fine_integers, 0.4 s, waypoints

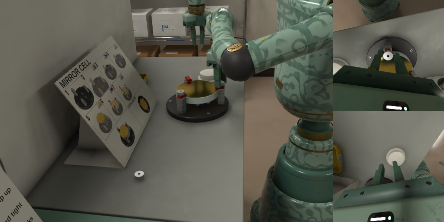R 383 -336 158, 0 1 -100, -96 -27 0, 24. L 347 -30 104, 0 1 -100, 62 79 0, 34. Base. Camera 553 1042 587, -1 -88 -48, -100 5 -8
38332,-33616,15846,-24998,18943,97,2449,34703,-3021,10352,-10279,-29646,-85,3404,0,0,0

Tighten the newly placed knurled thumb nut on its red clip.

38339,-33608,15832,-25000,18946,99,2449,34638,-2948,10334,2851,-31226,-55,3464,2,-6,4
